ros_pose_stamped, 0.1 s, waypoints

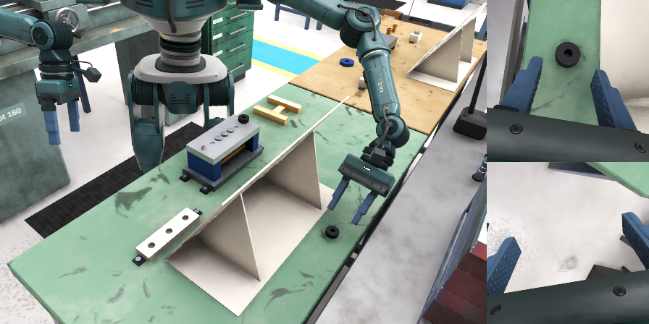R 423 -223 146, 35 0 -94, 94 -1 35, 104. L 584 404 46, 50 -51 -70, -72 -69 -1, 51. Base. Camera 1139 121 644, -77 7 -63, 5 100 5
right_pose: {position: {x: 0.4235, y: -0.2232, z: 0.1461}, orientation: {x: 0.701, y: 0.691, z: 0.125, w: 0.125}}
right_gripper: {position: 0.1040}
left_pose: {position: {x: 0.5838, y: 0.4042, z: 0.0461}, orientation: {x: 0.848, y: -0.364, z: 0.356, w: 0.147}}
left_gripper: {position: 0.0505}
base: {forward: 0.0000, left: 0.0000, turn_left: 0.000}

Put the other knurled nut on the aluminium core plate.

right_pose: {position: {x: 0.4243, y: -0.2220, z: 0.1462}, orientation: {x: 0.699, y: 0.693, z: 0.125, w: 0.121}}
left_pose: {position: {x: 0.6058, y: 0.3806, z: 0.0210}, orientation: {x: 0.841, y: -0.382, z: 0.350, w: 0.154}}
base: {forward: -0.0005, left: -0.0004, turn_left: -0.001}
